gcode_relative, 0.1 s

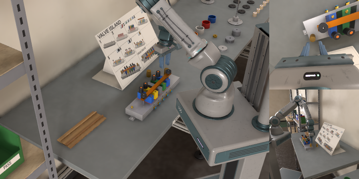R 99 -445 94, 0 -1 -100, 89 45 0, 31. Base. Camera 692 1003 1148, -23 -75 -62, -96 29 0

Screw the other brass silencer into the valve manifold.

G91 G1 X9.1 Y-6.4 Z-1.1 A0.0 B0.0 C9.8 S43.5
